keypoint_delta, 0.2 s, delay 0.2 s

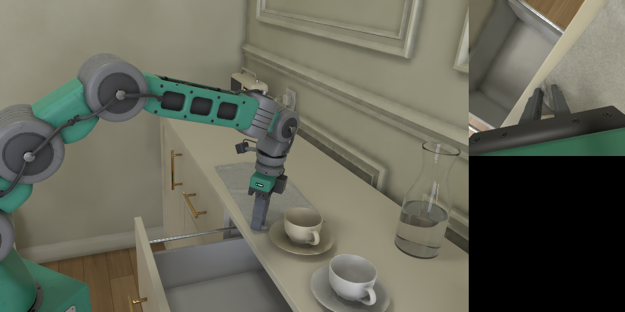R 80 543 868, -10 99 2, 38 2 93, 20. Camera 1418, 2 39 92, 100 -4 0

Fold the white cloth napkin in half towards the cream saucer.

R500500500502500504499500496
